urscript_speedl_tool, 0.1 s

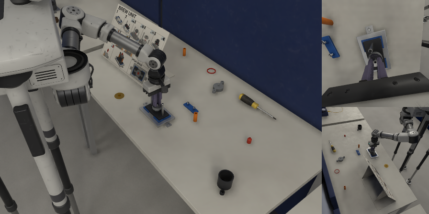R -17 918 1070, 0 100 0, -81 0 -59, 12. Base. Camera 988, 0 66 75, 100 0 0

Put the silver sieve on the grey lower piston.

speedl(in_tool([0.001, 0.000, 0.016, 0.00, 0.00, 0.00]), a=5)
rq_move(255)
set_base([0.000, 0.000, 0.00])
